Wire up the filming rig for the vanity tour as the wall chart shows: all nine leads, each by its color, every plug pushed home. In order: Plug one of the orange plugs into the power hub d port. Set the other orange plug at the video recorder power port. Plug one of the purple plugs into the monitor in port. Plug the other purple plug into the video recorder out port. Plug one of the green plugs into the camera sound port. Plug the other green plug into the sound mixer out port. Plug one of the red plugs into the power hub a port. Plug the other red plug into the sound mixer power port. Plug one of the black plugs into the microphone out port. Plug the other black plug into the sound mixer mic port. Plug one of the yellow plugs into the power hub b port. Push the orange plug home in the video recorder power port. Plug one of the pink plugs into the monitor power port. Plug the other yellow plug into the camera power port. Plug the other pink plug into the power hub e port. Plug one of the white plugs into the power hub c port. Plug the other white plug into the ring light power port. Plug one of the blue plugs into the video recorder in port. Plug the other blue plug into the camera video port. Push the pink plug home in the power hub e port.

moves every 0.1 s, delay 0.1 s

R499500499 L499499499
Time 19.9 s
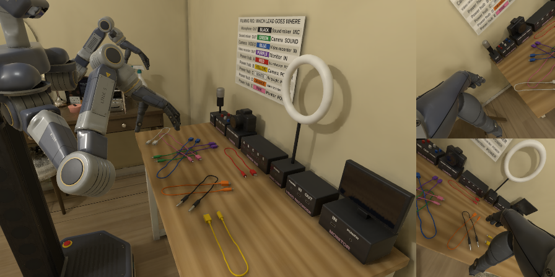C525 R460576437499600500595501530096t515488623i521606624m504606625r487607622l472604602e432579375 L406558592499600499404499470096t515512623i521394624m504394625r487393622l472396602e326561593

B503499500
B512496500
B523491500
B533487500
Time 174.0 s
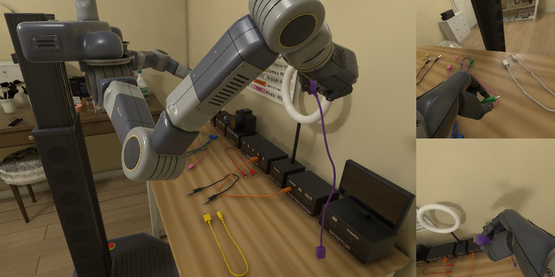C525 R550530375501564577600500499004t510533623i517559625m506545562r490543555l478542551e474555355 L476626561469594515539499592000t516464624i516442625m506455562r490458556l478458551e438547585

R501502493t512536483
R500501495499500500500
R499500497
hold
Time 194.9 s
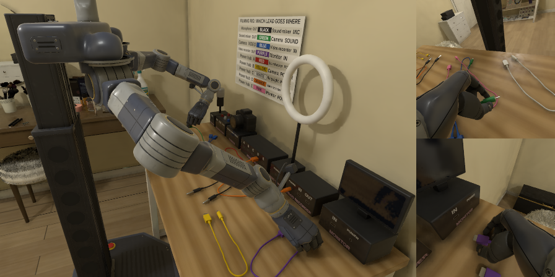C525 R569639385542587528555500417014t516526624i515568625m507543574r490540566l479539560e480552357 L476626561469594515539499592000t516464624i516442625m506455562r490458556l478458551e438547585

Rt499503500i500497500
Rt500511498i501489497m500500498r500500498l500500498
Rt502520495i503480494m500500497r500500497
Rt504529489i505472488m500500497l501500497 Lt503477491
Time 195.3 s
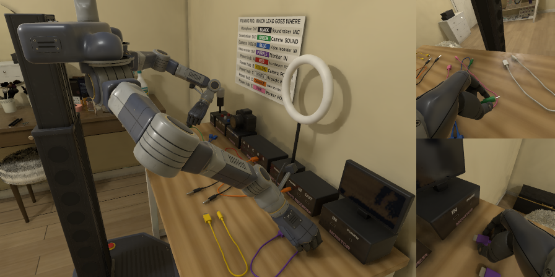C525 R569639385542587528555500417005t515532623i516561624m507543572r490540564l478539558e480552357 L476626561469594515539499592000t516464624i516442625m506455562r490458556l478458551e438547585

Rt502521492i503480492m500500497r500500497
Rt503523491i504479491m500500497r500500497l501501497
Ri504478491m500500497
Rt503524491m500500497r500500497l500500498
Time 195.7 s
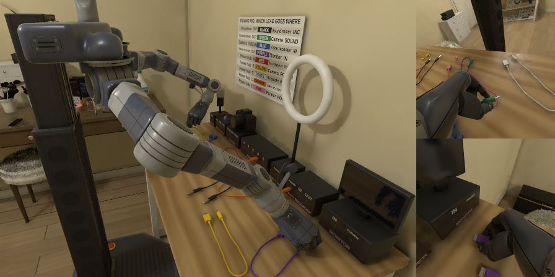C525 R569639385542587528555500417004t515533623i519561624m507543568r490540561l479540555e480552357 L476626561469594515539499592000t516464624i516442625m506455562r490458556l478458551e438547585

Rt503524490i501476489m500500497l500500498
Rt504525489m500500497r500501497l500500498
Rt504526489i503475488m500500497l500501498
Rt505527489i499473487m500501498r500501498l500501498
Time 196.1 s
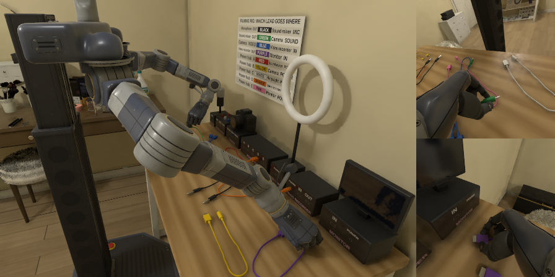C525 R569639385542587528555500417003t513534623i521561624m507543564r490541558l479540553e480552357 L476626561469594515539499592000t516464624i516442625m506455562r490458556l478458551e438547585

Rt507527488i500472486r500501498
Rt507529488m500501499r500501499l500501499
Rt507530487i504471486m500501499r500502499
hold
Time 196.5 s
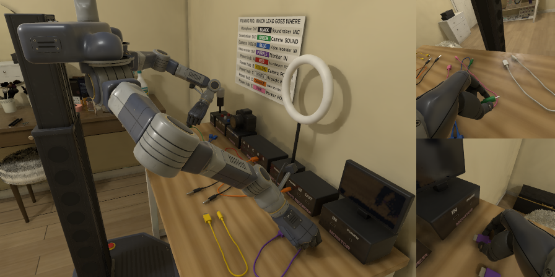C525 R569639385542587528555500417004t516533623i516561624m507545563r490542556l478541551e480552357 L476626561469594515539499592000t516464624i516442625m506455562r490458556l478458551e438547585

Rt505531486i506470486
Ri506470485
Rt503531485i506469485
Rt503532485i506468484
